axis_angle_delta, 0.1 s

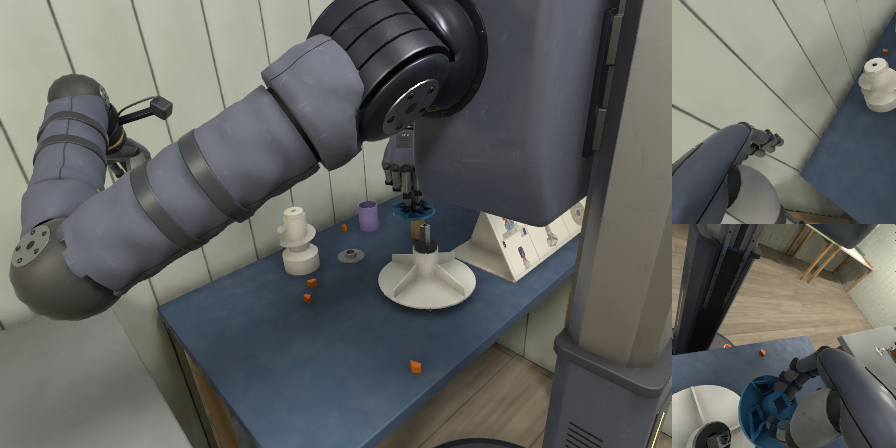R 302 -90 237, 0 0 -100, -61 79 0, 24, tips 15 27 124, 23 67 125, 7 66 125, -10 43 56, -22 41 51. L 560 332 323, 0 0 -100, -87 50 0, 96, tips 15 12 123, 21 -106 124, 4 -106 125, -13 -107 122, -28 -104 102. Base. Camera -217 512 587, 71 -55 -44, -65 -75 -11

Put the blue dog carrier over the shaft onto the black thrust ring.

right position: 0.5 -3.7 -1.5; rotation: 0.00 0.00 -1.00 3.5; gripper: 0.9; thumb: 0.1 1.4 -0.4; index: -0.1 -0.6 -0.2; middle: 0.0 -0.8 -0.3; ring: 0.0 0.0 0.0; little: 0.0 0.0 0.0
left position: 0.0 0.0 0.0; rotation: 1.00 0.08 0.04 0.1
base: 0.0 0.0 0.0
